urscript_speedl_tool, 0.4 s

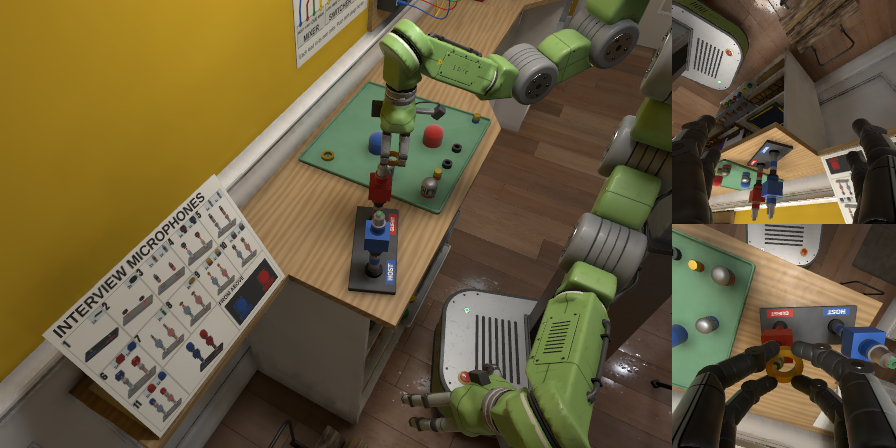R 126 690 789, 1 100 1, -11 1 -99, 10, tips 19 -11 145, 18 15 145, -18 14 145, -18 -15 145. L 193 765 295, -18 87 47, -94 0 -35, 126, tips 18 74 147, 18 -74 147, -18 -74 147, -18 74 147. Base. Camera 946, 0 76 65, 100 0 0

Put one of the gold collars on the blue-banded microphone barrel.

speedl(in_tool([-0.031, 0.213, 0.000, 0.00, 0.00, 0.00]), a=5) # right
rq_move(255) # right
set_thumb([0.000, 0.000, 0.000]) # right
set_index([0.000, 0.000, 0.000]) # right
set_middle([0.000, 0.000, 0.000]) # right
set_ring([0.000, 0.000, 0.000]) # right
speedl(in_tool([0.001, 0.001, 0.000, 0.00, 0.00, 0.00]), a=5) # left
rq_move(0) # left
set_thumb([0.000, 0.000, 0.000]) # left
set_index([0.000, 0.000, 0.000]) # left
set_middle([0.000, 0.000, 0.000]) # left
set_ring([0.000, 0.000, 0.000]) # left
set_base([0.000, 0.000, 0.000])
